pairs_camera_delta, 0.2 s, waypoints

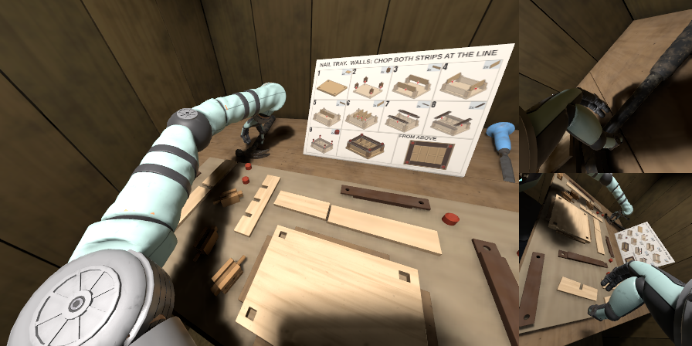R 467 176 9, 16 74 65, -39 -56 73, 38, tips 13 14 105, 17 65 105, 3 65 105. L -18 -126 710, 16 75 64, 90 16 -41, 41, tips 13 -12 104, 18 -66 105, 3 -66 105. Base. Head 40 30. Camera 395, -16 -75 -65

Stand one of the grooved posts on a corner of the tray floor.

R: position x=+0 y=+0 z=+0 rotation rx=+0.9 ry=-0.2 rz=+0.0 grip=+1 thumb thumb_x=-1 thumb_y=+0 thumb_z=+0 index index_x=+0 index_y=+1 index_z=+0 middle middle_x=+0 middle_y=-1 middle_z=+0 | L: position x=-7 y=-17 z=-28 rotation rx=-4.7 ry=+8.8 rz=+3.3 grip=+1 thumb thumb_x=+0 thumb_y=+0 thumb_z=+0 index index_x=+0 index_y=+1 index_z=+0 middle middle_x=+0 middle_y=+0 middle_z=+0 | base forward=+0 left=+0 turn_left=+0.0
